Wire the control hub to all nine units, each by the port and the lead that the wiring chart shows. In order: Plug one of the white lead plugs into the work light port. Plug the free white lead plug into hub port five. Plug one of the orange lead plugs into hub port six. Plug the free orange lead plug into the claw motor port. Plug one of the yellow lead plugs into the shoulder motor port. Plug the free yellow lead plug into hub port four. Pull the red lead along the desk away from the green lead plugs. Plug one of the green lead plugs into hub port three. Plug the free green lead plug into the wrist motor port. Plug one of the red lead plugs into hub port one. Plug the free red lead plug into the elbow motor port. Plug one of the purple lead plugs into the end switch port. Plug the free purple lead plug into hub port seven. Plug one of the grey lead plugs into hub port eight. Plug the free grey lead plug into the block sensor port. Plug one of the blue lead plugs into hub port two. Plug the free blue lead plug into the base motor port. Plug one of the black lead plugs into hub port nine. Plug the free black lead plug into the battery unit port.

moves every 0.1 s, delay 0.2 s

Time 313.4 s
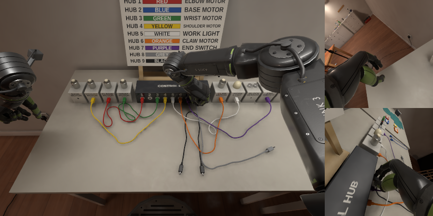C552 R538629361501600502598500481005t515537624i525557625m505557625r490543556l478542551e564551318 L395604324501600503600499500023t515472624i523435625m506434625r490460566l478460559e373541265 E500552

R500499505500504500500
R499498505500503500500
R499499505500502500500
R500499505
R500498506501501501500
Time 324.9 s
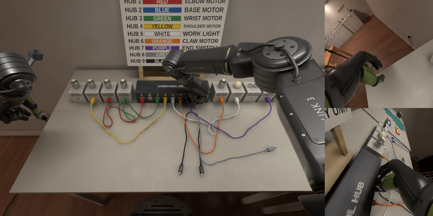C552 R539629363500600501600500490005t513539624i523560627m503558626r490543556l478542551e563550317 L395604324501600503600499500023t515472624i523435625m506434625r490460566l478460559e373541265 E500552

hold
hold
R500499499t505526488
R501499500t504518492i498487495m503489494r500499502l500499501
Rt503503498i500499498m503499497r500497506l501499503
Rt502492500i500507499m502507499r500498509l501498507
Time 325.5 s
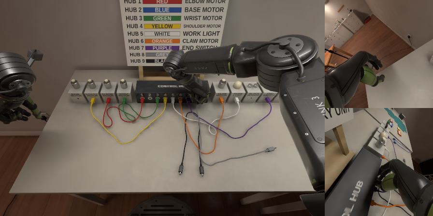C552 R539629363499600501600501491005t513538624i524559627m504558626r490543556l478541551e564550317 L395604324501600503600499500023t515472624i523435625m506434625r490460566l478460559e373541264 E500552

R501498501t501490501m501508500r500499507l500499505
R501496501t501489501i500505499m501507500r500500504
R501491499t500495500i500501499m501503500l500500502
R501486498t500497500i500499500r500499501
R503480496500502500500m500499500
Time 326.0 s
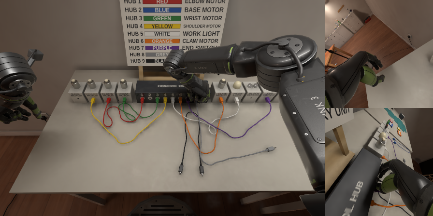C552 R539628363499600501600501491022t515529624i524566625m506566625r490541565l478539557e564549317 L395604324501600503600499500023t515472624i523435625m506434625r490460566l478460559e373541265 E500552

R508477492500505500500t500500501l501500501
R518478484500510500500t500501500
R528483476500514500500t500501500l500500501
R536489468500518500500
R541494463500522500500
